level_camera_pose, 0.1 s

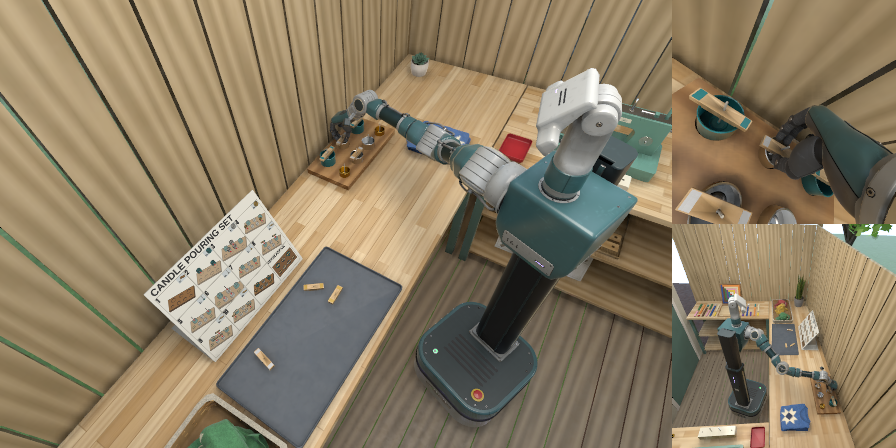R -49 1118 1293, 0 100 0, -84 0 54, 22, tips 15 28 124, 23 65 126, 7 65 125, -10 41 61, -22 40 55. Base. Camera 1187, -5 79 61, 100 6 0
R488779573500600500416500554022t500500500i500500500m500500500r500500500l500500500 B500500500

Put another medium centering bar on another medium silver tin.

R487774572500600500416500554025t500499500i501502500m500502500l500499500
